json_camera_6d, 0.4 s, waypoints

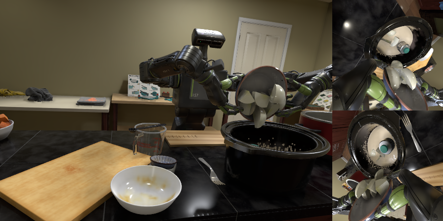R 247 -55 679, 90 -6 43, -2 98 18, 96, tips 18 -12 123, 23 99 126, 6 107 125, -10 40 66, -21 39 59. L 406 -47 718, -99 -10 -2, 10 -98 -16, 96, tips 17 16 121, 24 -103 125, 7 -105 126, -9 -40 66, -21 -39 60. Base. Camera 325, 8 -97 -22
{"right": {"position": [0.247, -0.055, 0.679], "rotation": [0.429, 0.168, -0.887, -0.021, 0.984, 0.176], "gripper": 0.096, "thumb": [0.018, -0.012, 0.123], "index": [0.023, 0.099, 0.126], "middle": [0.006, 0.107, 0.125], "ring": [-0.010, 0.040, 0.066], "little": [-0.021, 0.039, 0.059]}, "left": {"position": [0.406, -0.047, 0.718], "rotation": [0.004, 0.164, -0.986, 0.100, -0.982, -0.163], "gripper": 0.096, "thumb": [0.017, 0.016, 0.121], "index": [0.024, -0.103, 0.125], "middle": [0.007, -0.105, 0.126], "ring": [-0.009, -0.040, 0.066], "little": [-0.021, -0.039, 0.060]}, "base": [0.000, 0.000, 0.000]}

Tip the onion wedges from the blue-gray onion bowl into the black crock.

{"right": {"position": [0.254, -0.053, 0.668], "rotation": [0.420, 0.340, -0.841, -0.069, 0.936, 0.344], "gripper": 0.085, "thumb": [0.018, 0.005, 0.126], "index": [0.019, 0.097, 0.126], "middle": [0.010, 0.091, 0.126], "ring": [-0.010, 0.040, 0.065], "little": [-0.021, 0.039, 0.059]}, "left": {"position": [0.404, -0.050, 0.703], "rotation": [-0.016, 0.318, -0.948, 0.147, -0.937, -0.317], "gripper": 0.086, "thumb": [0.016, 0.007, 0.123], "index": [0.021, -0.092, 0.127], "middle": [0.010, -0.084, 0.126], "ring": [-0.009, -0.040, 0.066], "little": [-0.021, -0.039, 0.060]}, "base": [0.000, 0.000, 0.000]}
